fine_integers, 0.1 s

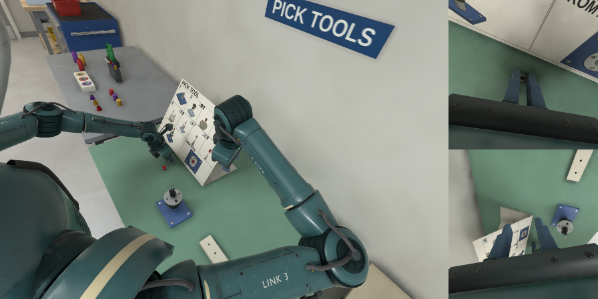R 454 -226 307, 32 1 -95, -93 17 -32, 40. L 619 90 19, 36 -14 -92, -37 -93 0, 12. Base. Camera 29 -320 747, 71 20 -68, 37 -92 11
45397,-22599,30719,-18549,21903,-3010,3978,61855,9034,1942,29572,-5598,5957,1166,0,0,0

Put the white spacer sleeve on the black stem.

45399,-22604,30716,-18549,21905,-3010,3978,61756,9022,3042,29584,-5598,5958,20,0,16,0
